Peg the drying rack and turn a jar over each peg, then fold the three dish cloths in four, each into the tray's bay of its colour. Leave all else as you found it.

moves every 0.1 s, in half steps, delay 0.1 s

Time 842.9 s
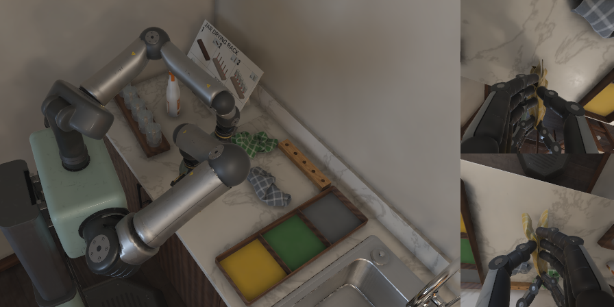C550 R491814473504599514419495558003t500491643i523507646m500511646r477509645e509701405 L506813495488599491581505441002t500508643i523493646m500489647r477495645e453716533

R499494469503474502500i500498500 L477494485501474503500
R499494469502472501500 L477494485501474503500
R499494469501472503500t500504498i500498499m500495498r500498499 L476494482501472503500
R501494470501474503500 L476494482501472503500
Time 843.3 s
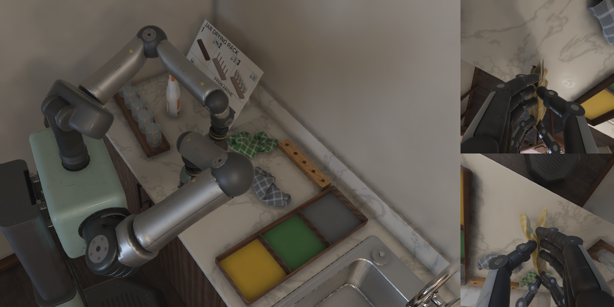C550 R491813466500599517408493540003t500491644i523506646m500511647r477509646e511699397 L502812491488599489591506459002t500508643i523493646m500489647r477495645e450717537

R500494472501474503500t500505498r500498499 L476494482501474503500
R499494474501472503500 L476494482501474503500
R500494475499472502500 L474494481501472503500
R500496475499474502500 L475494479502474501500i500501500
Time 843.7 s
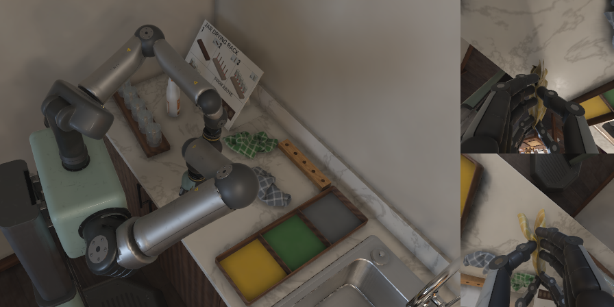C550 R491812461495598517402491520002t500491643i523506645m500511647r477508646e513699389 L497811487489598487597508479002t500508643i523493646m500489647r477495645e448719540

R500494475499474502500e500496475 L475496479502474501500
R500494475498474503500e499494477 L476494477501472503500
R501494478498474503500e502498480 L476494477501474503500
R501494478499474502500e503498483 L476494477501474503500
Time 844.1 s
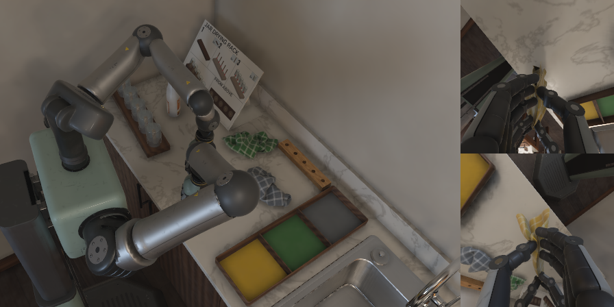C550 R491811455489598514401489497002t500491643i523506645m500511647r477508646e514698383 L491810482490598485599510502002t500508643i523494646m500489647r477495645e446720542

R501494478499472502500e500498484 L474496476501472503500r500501500
R500494479498472503500e497496489 L474494476501474503500
R500494479496472503500 L473494475501474503500
R501494482497474501500 L475494475501472503500
